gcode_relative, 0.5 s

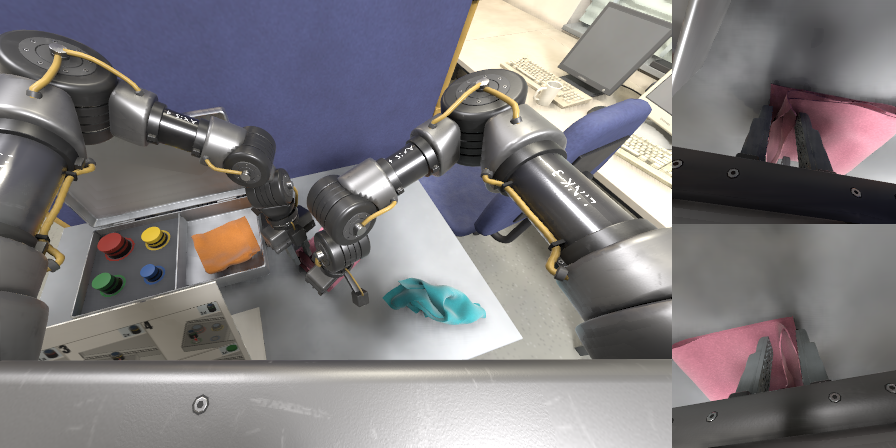R 348 20 24, 10 15 -98, -74 67 3, 26. L 412 86 24, -22 -21 -95, 69 -72 0, 26. Base. Head 0 56. Camera 121 0 600, 56 0 -83, 0 -100 0

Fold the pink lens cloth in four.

T1 G91 G1 X-7.1 Y7.3 Z17.1 A0.0 B0.0 C0.0 S31.3
T2 G91 G1 X-7.1 Y7.5 Z16.9 A0.0 B0.0 C0.0 S31.0
